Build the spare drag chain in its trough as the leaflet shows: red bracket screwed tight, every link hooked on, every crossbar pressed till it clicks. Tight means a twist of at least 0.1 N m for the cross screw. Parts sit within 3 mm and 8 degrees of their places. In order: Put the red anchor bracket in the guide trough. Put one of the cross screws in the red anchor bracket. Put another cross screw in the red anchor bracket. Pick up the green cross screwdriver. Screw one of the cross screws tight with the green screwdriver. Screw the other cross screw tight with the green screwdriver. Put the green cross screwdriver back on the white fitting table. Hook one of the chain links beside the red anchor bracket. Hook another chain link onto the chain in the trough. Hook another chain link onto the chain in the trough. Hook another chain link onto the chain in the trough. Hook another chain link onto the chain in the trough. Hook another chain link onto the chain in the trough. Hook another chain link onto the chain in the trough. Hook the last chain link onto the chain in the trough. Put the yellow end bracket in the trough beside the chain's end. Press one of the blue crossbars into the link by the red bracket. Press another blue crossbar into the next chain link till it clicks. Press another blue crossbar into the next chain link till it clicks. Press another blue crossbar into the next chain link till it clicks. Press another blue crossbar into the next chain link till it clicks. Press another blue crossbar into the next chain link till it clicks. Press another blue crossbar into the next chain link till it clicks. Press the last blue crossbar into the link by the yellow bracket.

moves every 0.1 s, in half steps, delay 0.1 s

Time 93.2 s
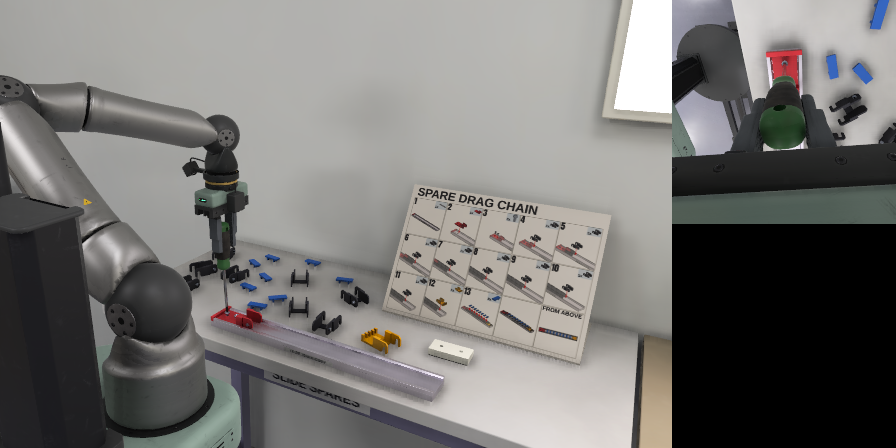C518 R446604524499600500549500587032e375528470

hold
R500504500
hold
R500502500
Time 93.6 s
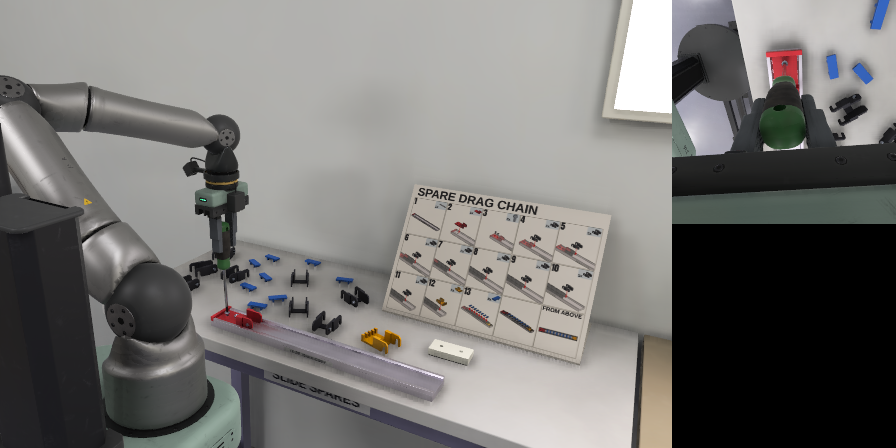C518 R446604524499600500549501587032e375528470

hold
hold
R500504500
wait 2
R500498500
R500496500
R500496500
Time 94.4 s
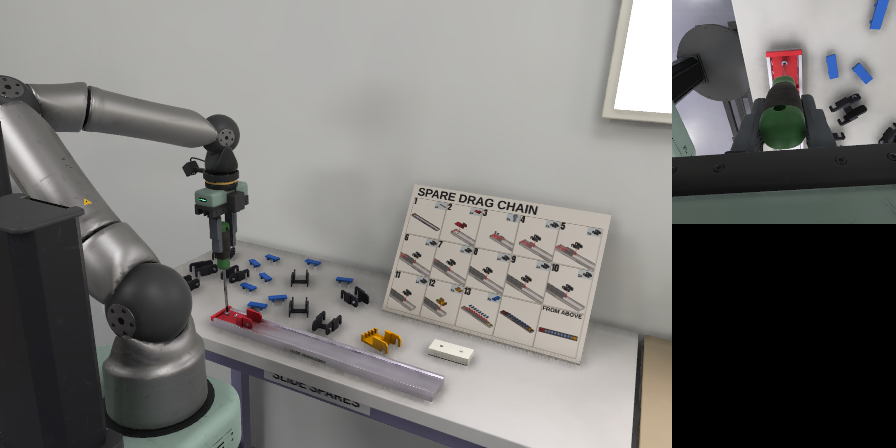C518 R446604524499600500549500587032e375528470

R501496503497500501500
R501496503
R500498500500500500500
hold
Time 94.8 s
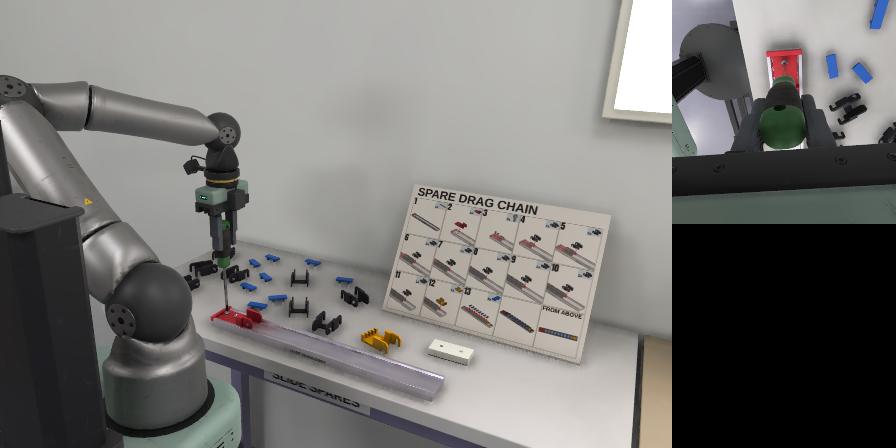C518 R446603524499600499549501587032e375528470

hold
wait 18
R498500499
hold
hold
